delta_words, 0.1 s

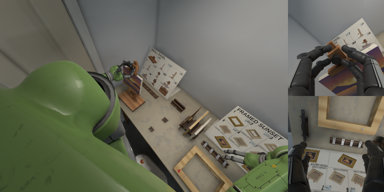R 495 672 29, 0 100 0, -75 0 66, 126, tips 18 -74 147, 18 74 147, -18 74 147, -18 -74 147. L -85 491 565, 73 17 67, 43 63 -64, 20, tips 19 19 146, 18 -17 146, -18 -20 147, -18 20 146. Base. Head 42 55. Camera 853, 0 82 57, 100 0 0

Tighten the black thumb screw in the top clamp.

R right 0i500500500 L left 6 up 3 away 7 tipnear 21 ccw 5 tipright 20 open 8t500503500i500495501m500496500r500503500 B500500500
